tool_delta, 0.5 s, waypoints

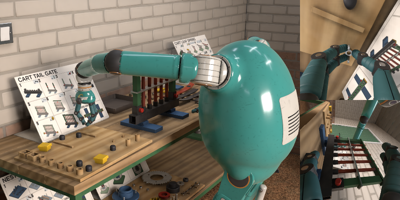R 232 561 1999, -75 -21 -62, 28 -96 -2, 126, tips 0 -75 146, 12 74 147, -12 74 147. L -285 623 1821, 0 100 0, -96 0 27, 6, tips 0 12 145, 12 -11 146, -12 -10 146. Base. Camera 1523, 0 28 96, 100 1 0

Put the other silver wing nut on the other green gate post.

R500500500t500500500i500500500m500500500 L477451312500500512494t500491496i500507497m500507497
